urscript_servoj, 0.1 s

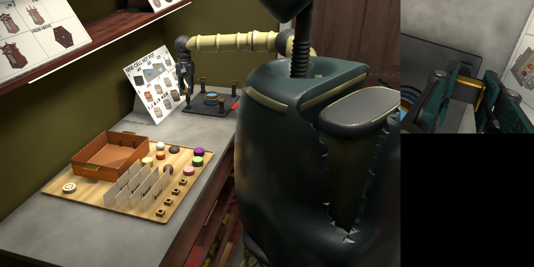R joints 97 42 78 75 -84 -85 -86, 904 -330 110, 0 -1 -100, 89 46 0, 29. Torso joints 655. Base. Camera -477 794 828, 66 -58 -47, -67 -74 -3
servoj([1.6910, 0.7405, 1.3641, 1.3029, -1.4586, -1.4748, -1.5000])
rq_move(189)
set_torso([0.655])
set_base([0.000, 0.000, 0.0000])

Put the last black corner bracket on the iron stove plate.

servoj([1.6863, 0.7387, 1.3595, 1.2983, -1.4590, -1.4669, -1.5028])
rq_move(211)
set_base([0.000, 0.000, 0.0001])
